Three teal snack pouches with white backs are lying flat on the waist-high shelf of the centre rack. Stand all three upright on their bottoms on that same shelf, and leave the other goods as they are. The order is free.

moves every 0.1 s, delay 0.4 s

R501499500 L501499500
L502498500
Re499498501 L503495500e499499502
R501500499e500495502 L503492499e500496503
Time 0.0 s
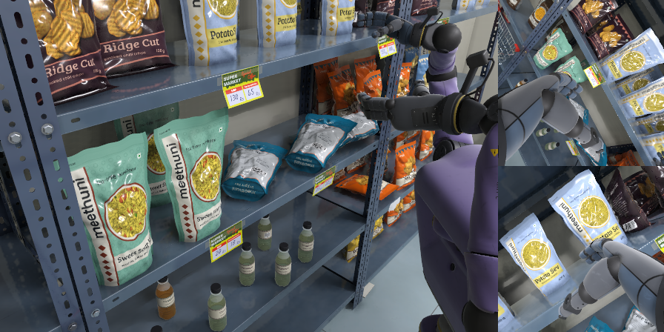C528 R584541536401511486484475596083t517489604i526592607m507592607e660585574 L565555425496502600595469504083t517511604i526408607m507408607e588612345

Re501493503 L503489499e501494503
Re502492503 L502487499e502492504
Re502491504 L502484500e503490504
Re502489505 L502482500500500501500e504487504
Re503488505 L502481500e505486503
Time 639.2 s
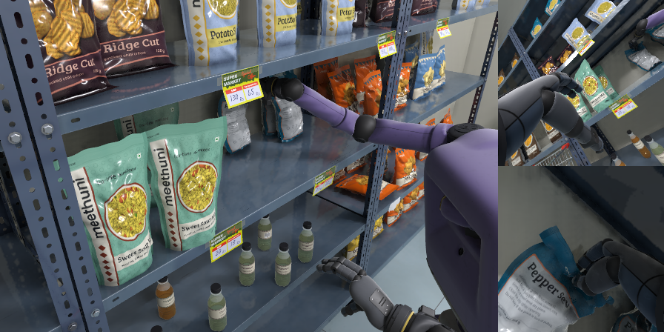C528 R493602584439564547449423540000t516533605i526545609m507545609e598627561 L542643393437553557542585468083t517511604i526408607m507408607e634640312

hold
hold
hold
hold
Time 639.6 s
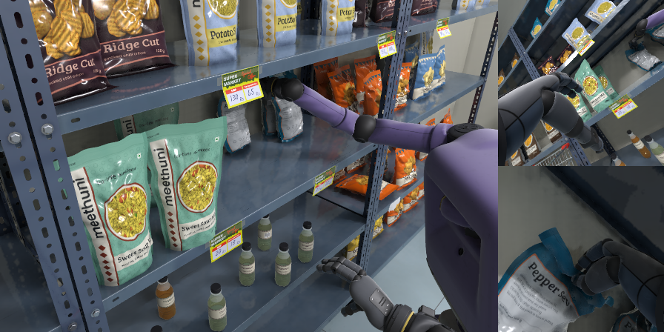C528 R493602584439564547449423540000t519534604i526545609m507545609e598627561 L542643393437553557542585468083t517511604i526408607m507408607e634640312

hold
hold
hold
hold
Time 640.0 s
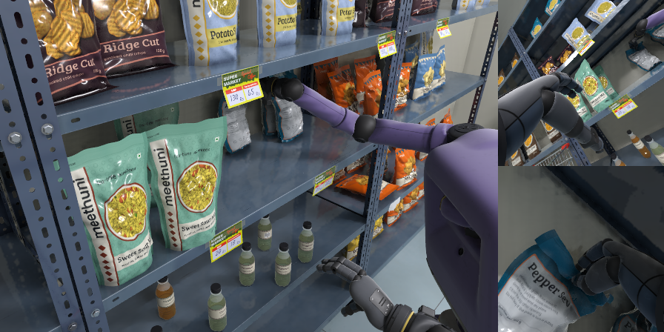C528 R493602584439564547449423540000t518534604i526545609m507545609e598627561 L542643393437553557542585468083t517511604i526408607m507408607e634640312

hold
hold
hold
hold
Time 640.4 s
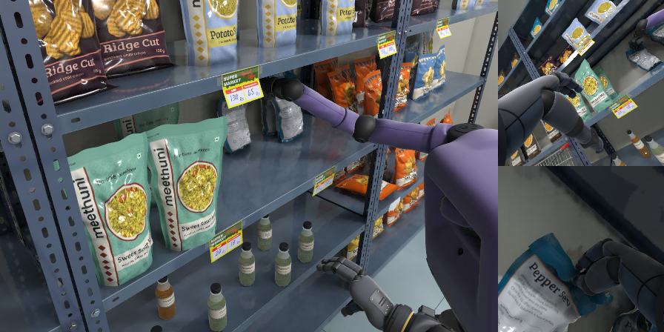C528 R493602584439564547449423540000t518534604i526544608m507544608e598627561 L542643393437553557542585468083t517511604i526408607m507408607e634640312

hold
hold
R500500501501501500500
R500498501501501501500
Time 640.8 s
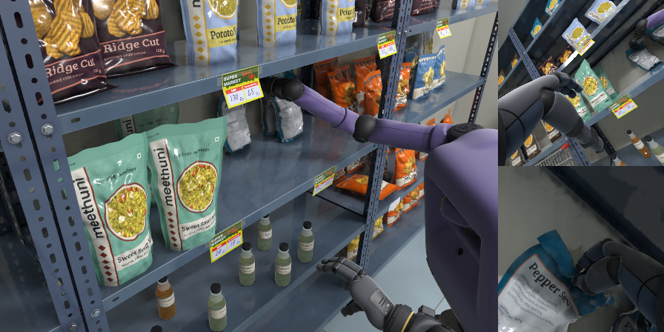C528 R493602584439564547449423540000t518533605i526544608m507544608e598627561 L542643393437553557542585468083t517511604i526408607m507408607e634640312

R499495500501502502500
R499493500502503502500
R498491500502504502500
R498489500502505503500
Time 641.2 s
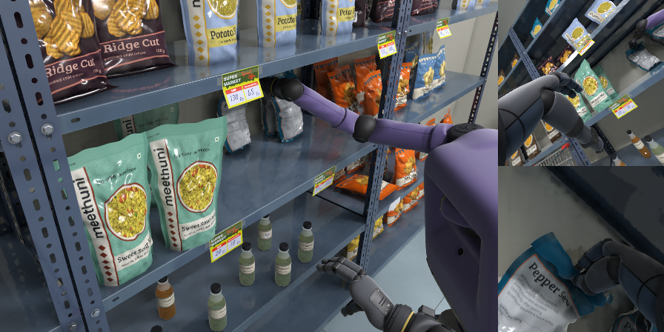C528 R493601584439564548450423540000t519534605i526544608m507544608e598627561 L542643393437553557542585468083t517511604i526408607m507408607e634640312

R498489500503504503500
R498489500503504503500
R499491500503504503500
R499493500502503502500
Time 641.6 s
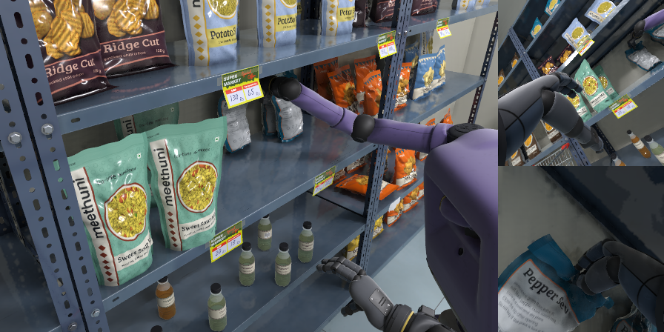C528 R491598584440561552454421540000t519534605i526544608m507544608e596626558 L542643393437553557542585468083t517511604i526408607m507408607e634640312

R499495502501502502500
R499497502501502501500
R499499503501502501500
R499499504501501501500
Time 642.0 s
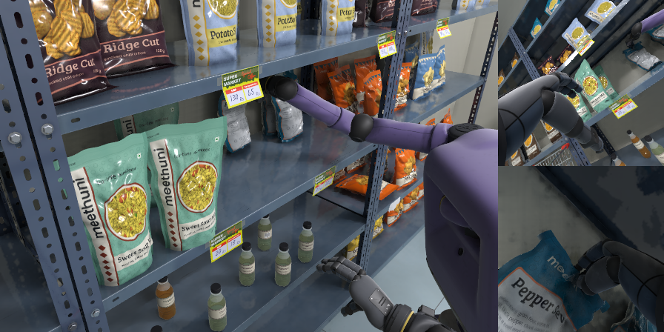C528 R490595584441557558460417540000t519533605i526544608m507544608e594624555 L542643393437553557542585468083t517511604i526408607m507408607e634640312

R499499504501501501500
R499500504501501501500
R498500504501501501500
R498501505
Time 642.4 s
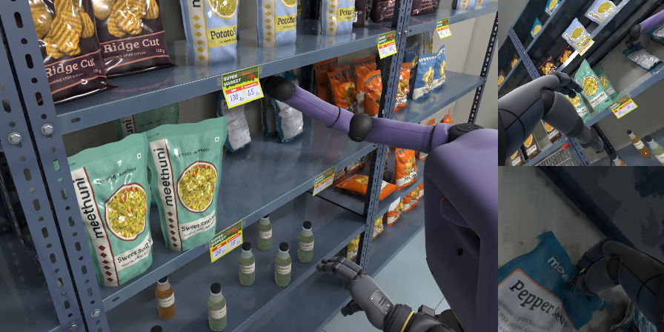C528 R489595585442555560462417540000t518532605i526544608m507544608e592623553 L542643393437553557542585468083t517511604i526408607m507408607e635640312

R499500504500501501500
R500500504
R500500503500501500500
R501500502501501500500
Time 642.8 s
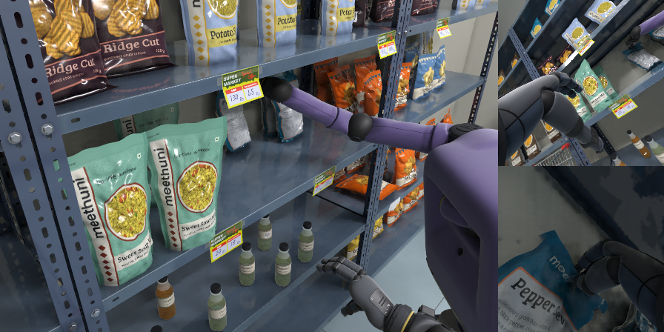C528 R487595587442554562463416539000t518532605i526544609m507544609e591622552 L542643393437553557542585468083t517511604i526408607m507408607e635640311

hold
R502499500
hold
hold
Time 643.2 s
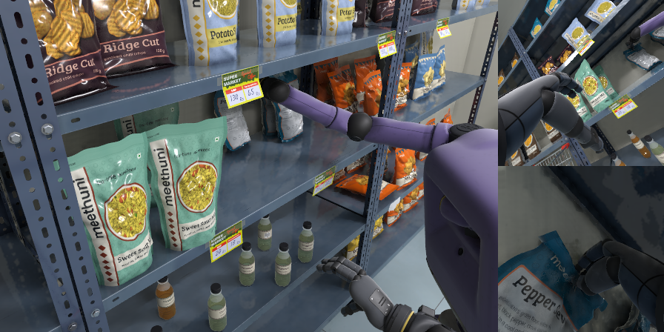C528 R486596589443553563464415540000t518532605i526544609m507544609e591622551 L542643393437553557542585468083t517511604i526408607m507408607e635640312

hold
hold
hold
R502499500
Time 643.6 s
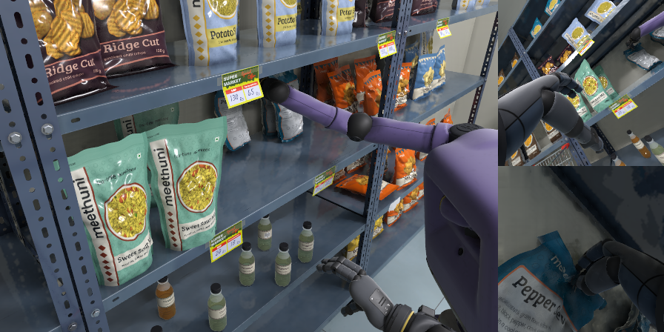C528 R486596589443553563465415539000t518532605i526544609m507544609e591622551 L542643393437553557542585468083t517511604i526408607m507408607e634640312

hold
hold
hold
hold
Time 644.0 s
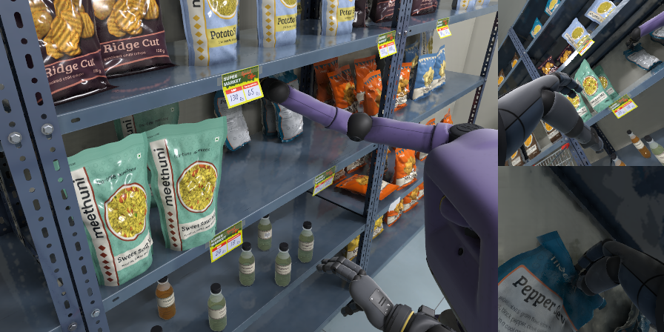C528 R486596589443553563465415539000t518532605i526545609m507545609e591622551 L542643393437553557542585468083t517511604i526408607m507408607e634640312

hold
hold
Rm500484491
hold
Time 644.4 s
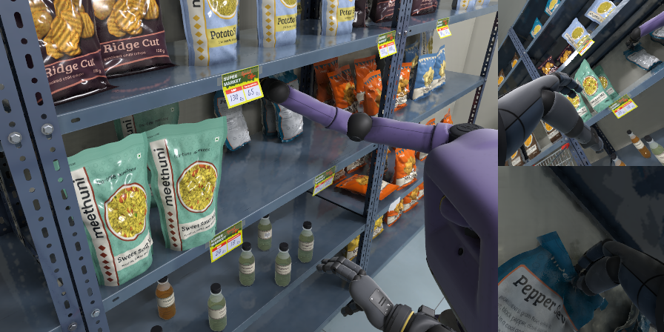C528 R486596589443553563465415539000t517531605i526544608m507544608e591622551 L542643393437553557542585468083t517511604i526408607m507408607e634640312

hold
hold
Rt503519491
hold
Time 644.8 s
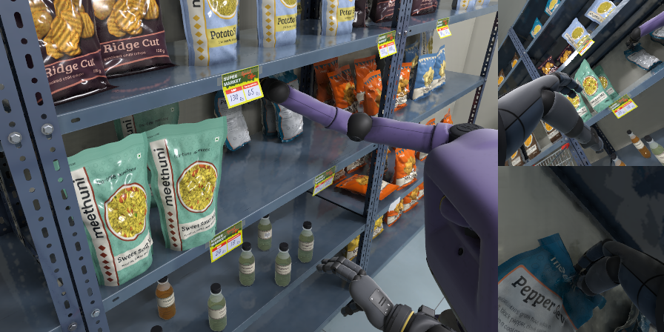C528 R486596589443553563465415539000t517534604i526546609m507546609e591622551 L542643393437553557542585468083t517511604i526408607m507408607e635640312

Ri500474484
hold
hold
hold
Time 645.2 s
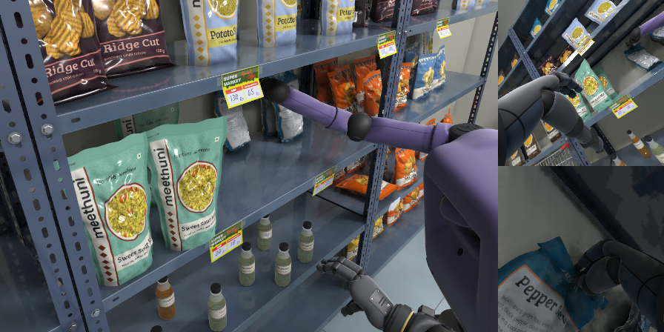C528 R486596589443553563465415539000t517536603i526548610m507548610e591622551 L542643393437553557542585468083t517511604i526408607m507408607e634640312

hold
hold
hold
hold
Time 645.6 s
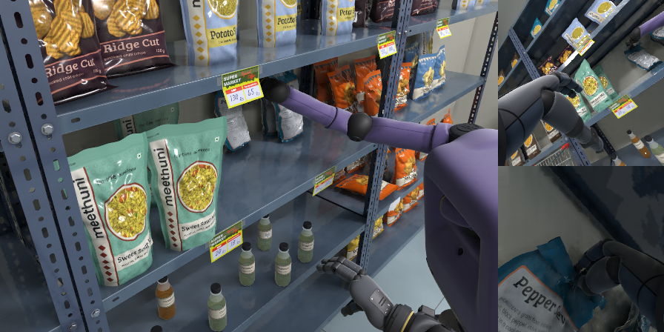C528 R486596589443553563465415539000t517535604i526547610m507547610e591622551 L542643393437553557542585468083t517511604i526408607m507408607e635640312

hold
hold
hold
hold
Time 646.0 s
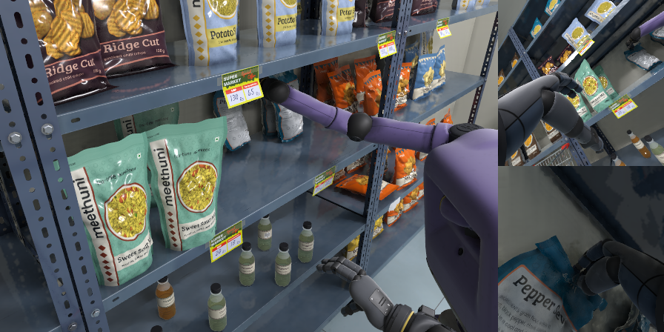C528 R486596589443553563465415539000t517535604i526547610m507547610e591622551 L542643393437553557542585468083t517511604i526408607m507408607e635640312

hold
hold
R502497499499499500500
R504493497t503523489
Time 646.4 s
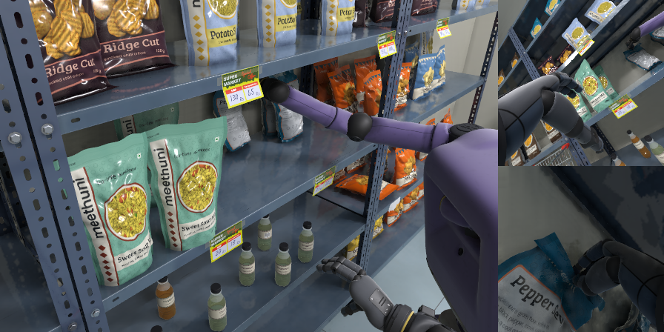C528 R486596589443553563465415539000t516534604i526547609m507547609e591622551 L542643393437553557542585468083t517511604i526408607m507408607e635640312

R506489494498498499500
R506487492498497498500
R507487491498497498500
R508488490498498499500
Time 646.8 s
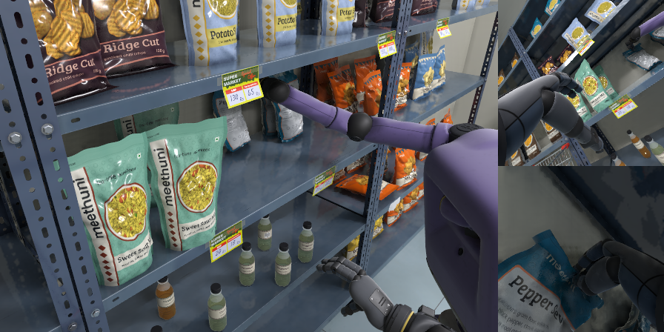C528 R486596589443553562464415540000t517534604i526546609m507546609e591622551 L542643393437553557542585468083t517511604i526408607m507408607e634640312

R508491489499498499500e502497503
R508493487499498499500t504520491
R509494485499498499500
R509496483499498499500
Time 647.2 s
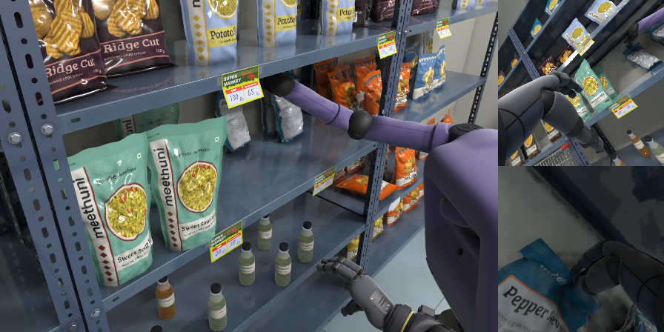C528 R488592585442557558460418541000t516535603i526547610m507547610e591621552 L542643393437553557542585468083t517511604i526408607m507408607e634640312

R510496482499497499500t507518492
R510496482
R510496481499498499500
R510496480499498499500
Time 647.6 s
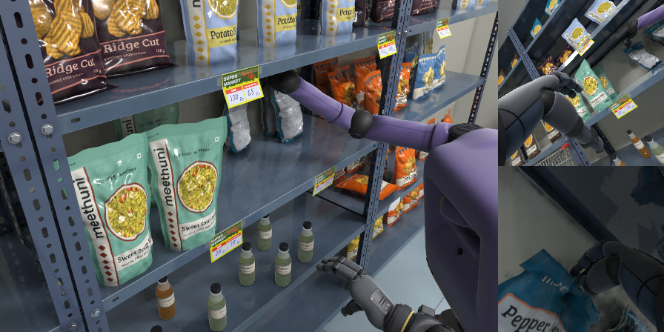C528 R491590579441559556457419541000t513538602i526543608m507543608e592621554 L542643393437553557542585468083t517511604i526408607m507408607e635640312

R509496482499498500500
R508496484499498500500
R508497485
R507497487500499499500
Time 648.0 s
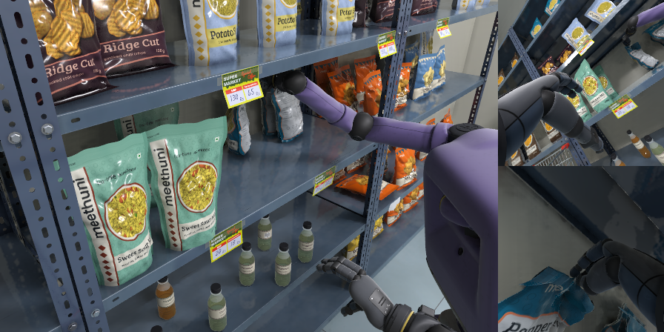C528 R495589571440560553455420540000t512538603i526543608m507543608e593623555 L542643393437553557542585468083t517511604i526408607m507408607e635640312

R505497491
R504497495
hold
R502497499
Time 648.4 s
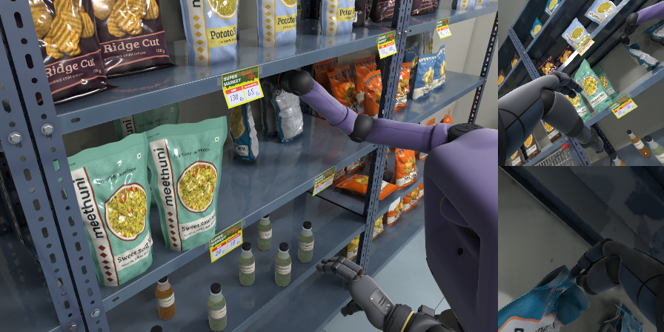C528 R498588564440561551454421540000t512538603i526542608m507543608e593624555 L542643393437553557542585468083t517511604i526408607m507408607e635640312

hold
hold
hold
hold
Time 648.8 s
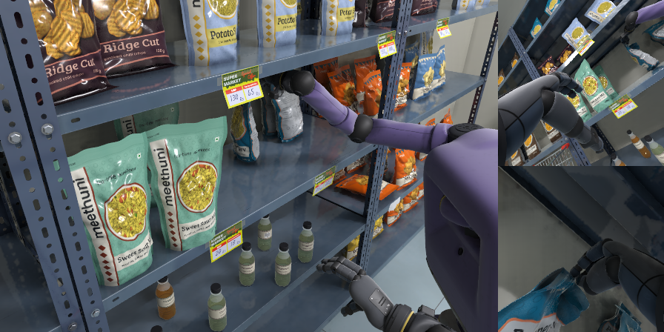C528 R498588562440562551453421540000t512538603i526542608m507543608e593625554 L542643393437553557542585468083t517511604i526408607m507408607e635640312

hold
R502497500
hold
hold
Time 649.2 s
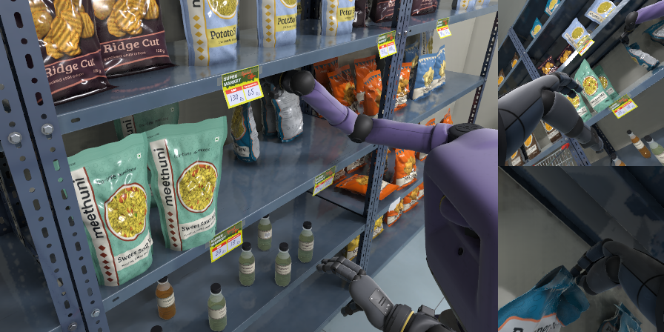C528 R498588562440562551453421540000t512538603i526542608m507543608e593624554 L542643393437553557542585468083t517511604i526408607m507408607e635640312

hold
hold
hold
hold
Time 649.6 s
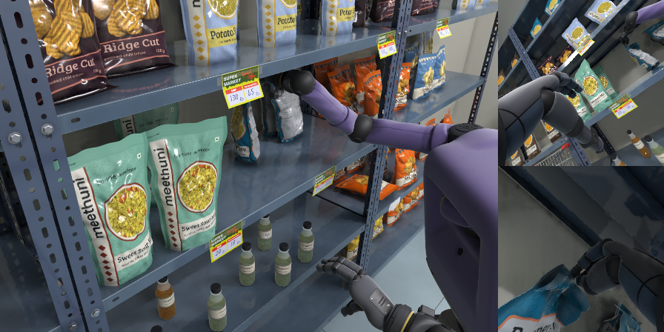C528 R498588562440562551453421540000t512538603i526542608m507543608e593624554 L542643393437553557542585468083t517511604i526408607m507408607e635640312

hold
hold
hold
hold
hold
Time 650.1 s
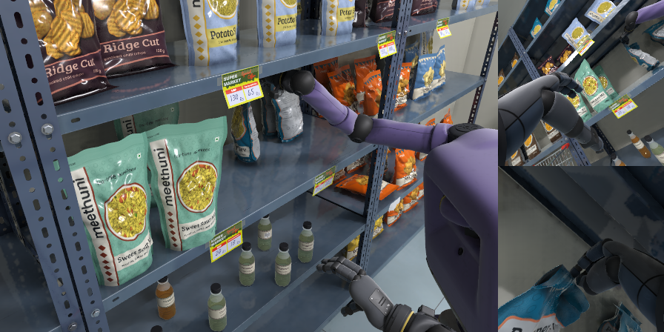C528 R498588562440562551453421540000t512538603i526543608m507543608e593624554 L542643393437553557542585468083t517511604i526408607m507408607e635640312

hold
hold
hold
hold
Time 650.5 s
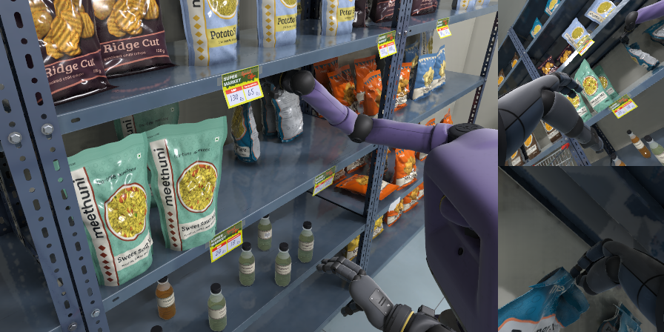C528 R498588562440562551453421540000t512538603i526543608m507543608e593624554 L542643393437553557542585468083t517511604i526408607m507408607e635640312

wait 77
R503495500
R505493500
R510494501
R514498502
R514504501
R512507499e507506509
R510508497
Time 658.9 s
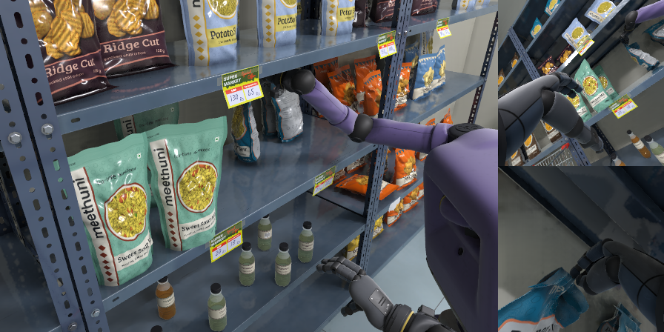C528 R499587562440562551453421540000t512538603i526542608m507543608e593624554 L542643393437553557542585468083t517511604i526408607m507408607e635640312

R508508496
hold
R502501499
hold
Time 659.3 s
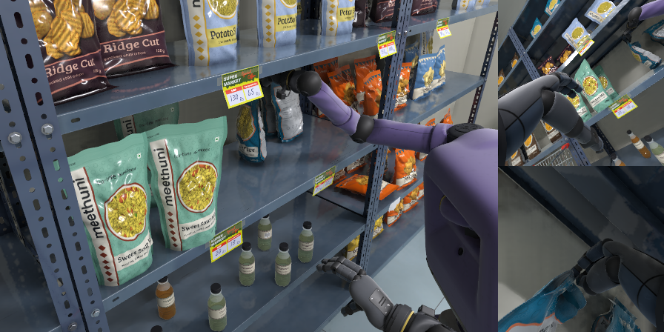C528 R504589563440561551453421540000t512538603i526543608m507543608e596626558 L542643393437553557542585468083t517511604i526408607m507408607e634640312

R501499500500499500500
R501499500
hold
hold
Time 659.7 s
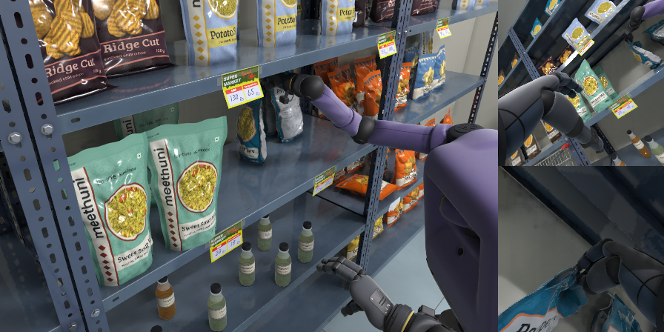C528 R506591562440561551453421540000t512538603i526543608m507543608e597628560 L542643393437553557542585468083t517511604i526408607m507408607e634640311

R501500500i500482488
hold
hold
Rt502511495i500490492m500496496
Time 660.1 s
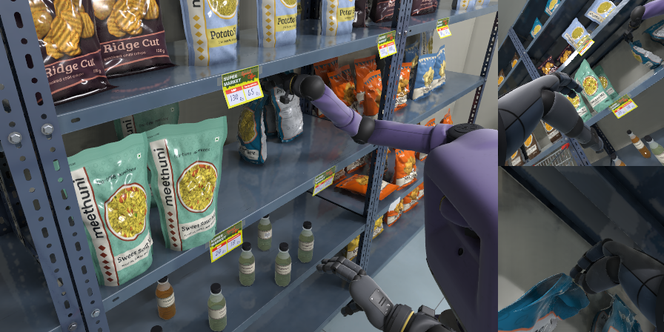C528 R506591562439561550453421539000t516538603i526541607m507541607e597628560 L542643393437553557542585468083t517511604i526408607m507408607e634640312

hold
Ri500490492m500496496
Rt503509496i500490493m500496497
Rt502501499i500495497m500499499
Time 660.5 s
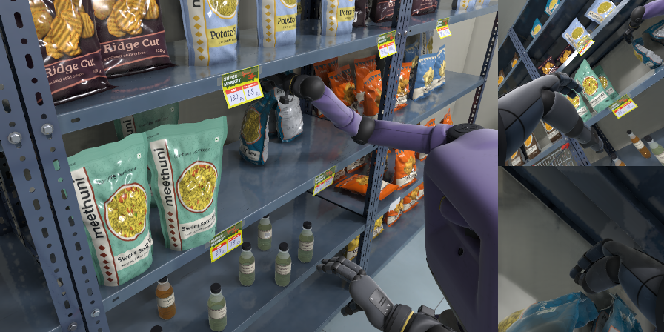C528 R506591562439561551453421539000t516538603i526541607m507541607e597628560 L542643393437553557542585468083t517511604i526408607m507408607e634640312

Rt502493501i500500499m500501500
Rm500501500
Ri500499499
hold
